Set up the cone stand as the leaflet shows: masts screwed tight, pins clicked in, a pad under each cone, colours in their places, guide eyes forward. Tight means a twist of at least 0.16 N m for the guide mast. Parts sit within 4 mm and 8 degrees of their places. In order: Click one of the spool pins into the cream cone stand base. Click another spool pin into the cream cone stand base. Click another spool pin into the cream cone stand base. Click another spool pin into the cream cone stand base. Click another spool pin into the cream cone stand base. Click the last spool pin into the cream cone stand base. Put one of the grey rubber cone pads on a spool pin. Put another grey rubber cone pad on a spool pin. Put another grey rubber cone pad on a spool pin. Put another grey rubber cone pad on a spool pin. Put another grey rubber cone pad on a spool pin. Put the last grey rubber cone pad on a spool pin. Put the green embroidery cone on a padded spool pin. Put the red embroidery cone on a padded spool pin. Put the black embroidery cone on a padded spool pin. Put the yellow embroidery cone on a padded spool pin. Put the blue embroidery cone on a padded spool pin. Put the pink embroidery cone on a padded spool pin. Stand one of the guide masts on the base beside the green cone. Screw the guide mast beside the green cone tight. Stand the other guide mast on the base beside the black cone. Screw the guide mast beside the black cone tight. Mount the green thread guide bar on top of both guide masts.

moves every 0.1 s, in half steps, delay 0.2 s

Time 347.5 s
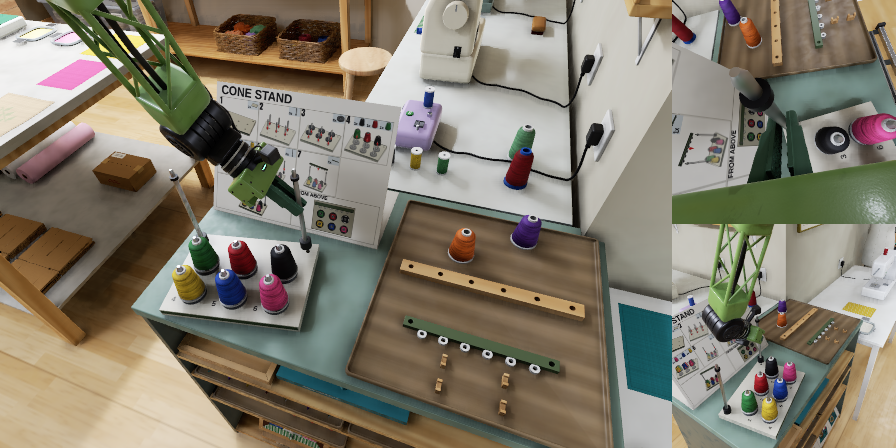C547 R479636386568571483477499403009e426490342

R500506500
R500506500
R500506500
hold
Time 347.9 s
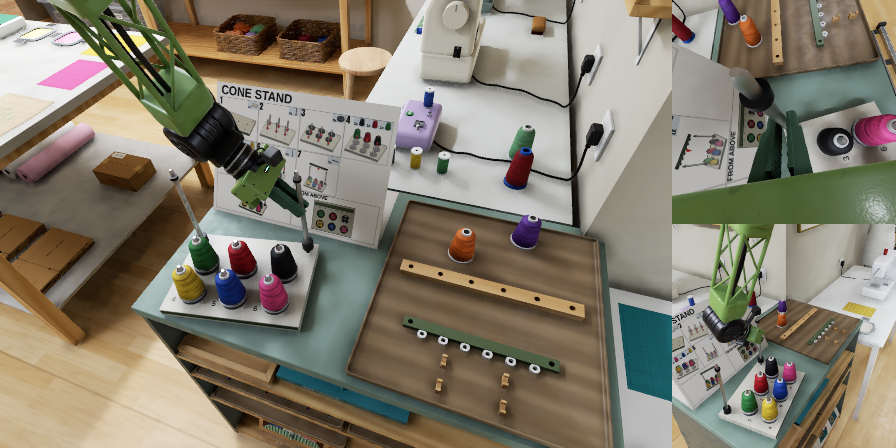C547 R480637386568571483477499403009e427491343

R500504498
R500504498
R500506498
R500500500500500500500
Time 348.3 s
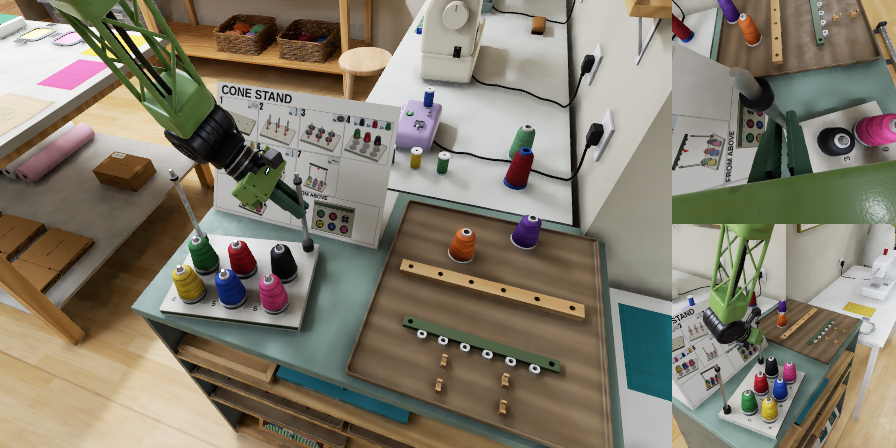C547 R480638386569571484477500403009e427491343

hold
hold
hold
hold
hold
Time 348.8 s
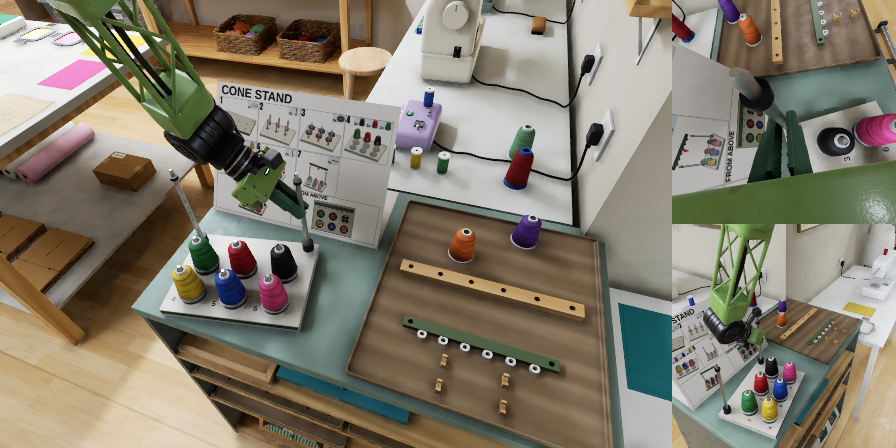C547 R480638386569571484477500403009e427491343

hold
R498500498
R498498498
R498498498
hold
R500502500
R500502500
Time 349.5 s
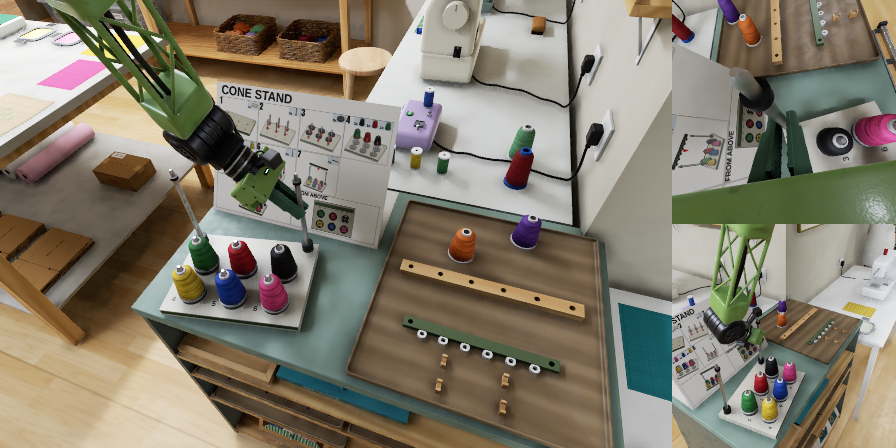C547 R479638385569571484477500403009e427491343

R500504500
R500504500
R500506500
R500506500
